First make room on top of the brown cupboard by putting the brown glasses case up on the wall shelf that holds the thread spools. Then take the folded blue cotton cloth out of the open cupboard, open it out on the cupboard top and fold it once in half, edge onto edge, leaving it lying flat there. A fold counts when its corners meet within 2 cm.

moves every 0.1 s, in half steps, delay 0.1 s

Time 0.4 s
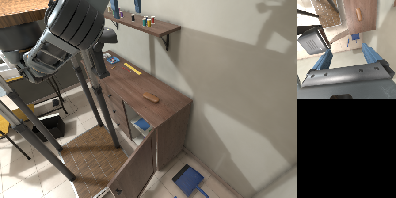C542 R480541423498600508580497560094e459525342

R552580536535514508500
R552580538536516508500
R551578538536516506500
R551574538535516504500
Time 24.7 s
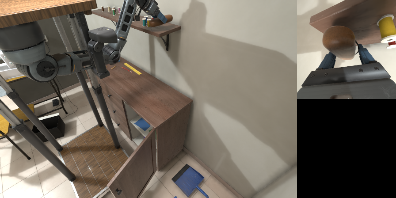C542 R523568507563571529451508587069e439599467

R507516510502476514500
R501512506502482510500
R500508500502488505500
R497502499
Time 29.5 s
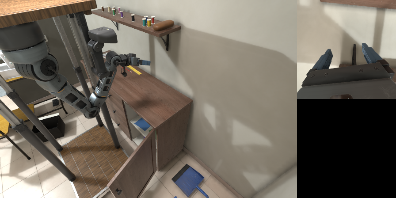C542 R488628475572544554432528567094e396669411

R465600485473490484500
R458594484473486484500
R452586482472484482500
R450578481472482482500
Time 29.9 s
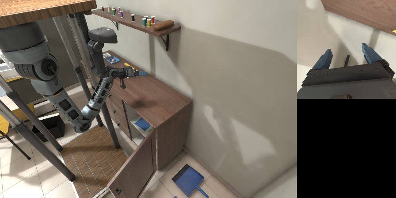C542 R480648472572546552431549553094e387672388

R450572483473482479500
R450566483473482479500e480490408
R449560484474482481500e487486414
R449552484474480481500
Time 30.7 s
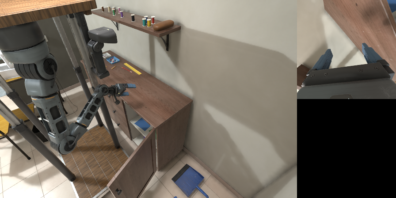C542 R459673464571546554441580510094e379667354

R447546485474480481500e501478445
R449548484474480481500e505478447
R449546484474480481500e503478454
R451542485476482482500e502482462
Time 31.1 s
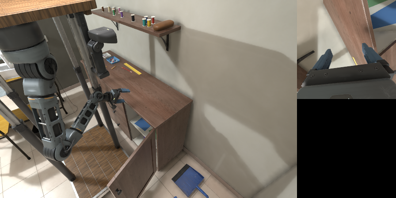C542 R448683461569547555453587486094e379662343

R457538487479484483500
R466530489483488488500
R475520494488490492500
R488510497
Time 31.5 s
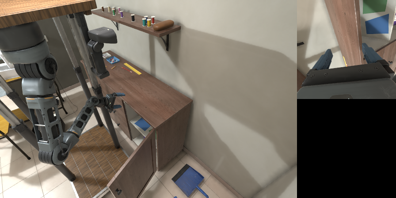C542 R441690458568547556463588471094e379660338

hold
hold
R498496501499500498500
hold
R498500501500500500500
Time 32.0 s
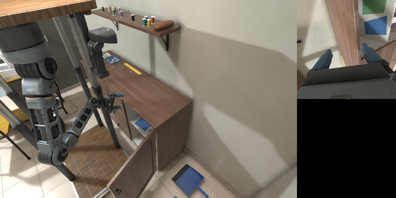C542 R441691458568547556464588470094e379659338

R499506503e502506499
R499514503e502516499
R498520501e500526500
R498528501e500534500
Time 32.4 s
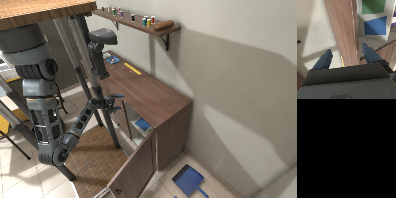C542 R441694458568547556464588470094e380662338

R498536501e500540500
R498544501e500544500
R498552501e498546501
R498552501e498546501
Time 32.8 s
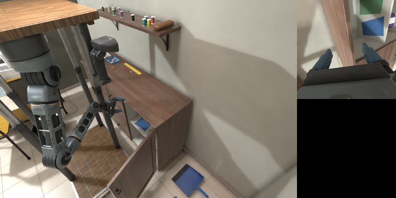C542 R441703458568547556464588470094e379671338

R499548503e498546501
R498542501e500544500
R498540501e500544500
R498542501e500544500
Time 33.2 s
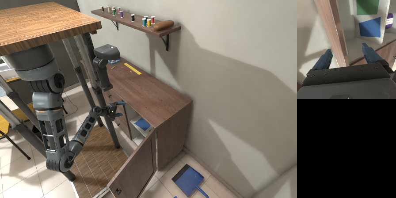C542 R441713458568547556464588470094e379680338

R499544503e500544500
R498540501e500542500
R498538501e500542500
R498540501e500542500
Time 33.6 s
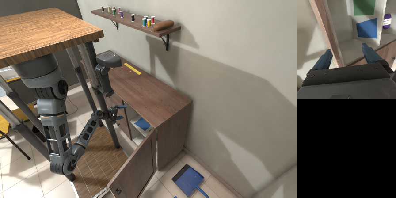C542 R441722458568547556464588470094e379689338

R500540500e500542500
R500538500e500542500
R498542501e500544500
R498542501e500544500
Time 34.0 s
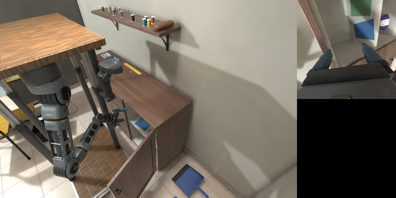C542 R441731458568547556464588470094e379698338

R499542503e500544500
R499540503e500542500
R498538501e500542500
R498540501e500542500
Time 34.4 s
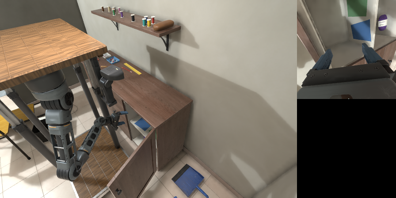C542 R441740458568547556464588470094e379707338

R500538500e502542499
R498538501e500542500
R498540501e500542500
R498540501e500542500
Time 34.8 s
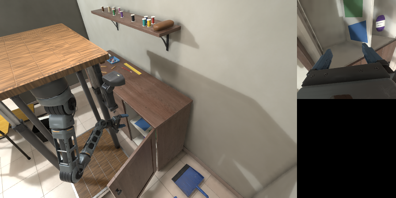C542 R441749458568547556464588470094e379716338

R500540500e500542500
R500540500e500542500
R498540501e500542500
R499538503e500542500
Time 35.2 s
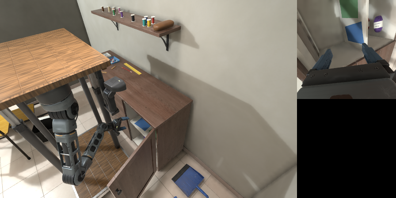C542 R441758458568547556464588470094e379725338

R499538503e500542500
R500536500e500542500
R498532501e502542499
R498524501e504538498
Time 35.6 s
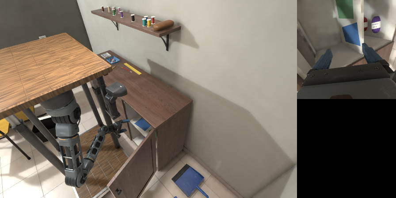C542 R441766458568547556464588470094e379734338

R498514501e502524499
R498506501e500510500
hold
hold
